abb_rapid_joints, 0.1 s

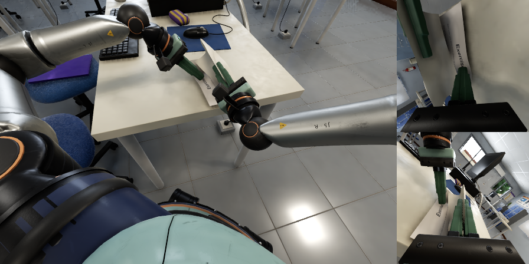R joints 108 -1 -123 108 -13 -62 -88, 474 181 815, 71 71 0, 55 -55 63, 2. L joints 83 75 -78 112 -82 54 -101, 489 249 757, 47 -48 -74, -52 53 -67, 0. Torso joints 76. Camera 101 35 1084, 49 27 -83, 49 -87 0
T_ROB_R: MoveAbsJ [107.8,-0.6,-123.1,107.8,-12.9,-62.2,-87.5], vmax, fine, tool0;
T_ROB_R: g_MoveTo 1.8;
T_ROB_L: MoveAbsJ [83.4,75.3,-77.9,112.0,-81.8,54.4,-101.4], vmax, fine, tool0;
T_ROB_L: g_MoveTo 0.0;
Set_torso [75.9];

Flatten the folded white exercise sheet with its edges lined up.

T_ROB_R: MoveAbsJ [105.4,3.9,-119.8,107.9,-14.5,-58.4,-81.2], vmax, fine, tool0;
T_ROB_R: g_MoveTo 0.0;
T_ROB_L: MoveAbsJ [83.1,75.0,-78.2,111.8,-82.0,54.4,-101.4], vmax, fine, tool0;
T_ROB_L: g_MoveTo 0.2;
